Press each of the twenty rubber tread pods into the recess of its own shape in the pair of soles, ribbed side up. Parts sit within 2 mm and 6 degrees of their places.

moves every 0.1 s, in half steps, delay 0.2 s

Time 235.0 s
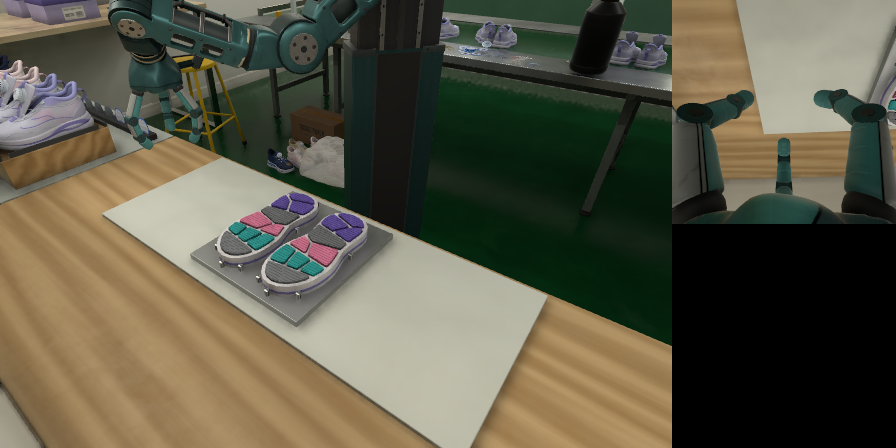C536 R417585442499600500532500405079t500452652i541524652m458524653e482545449

done
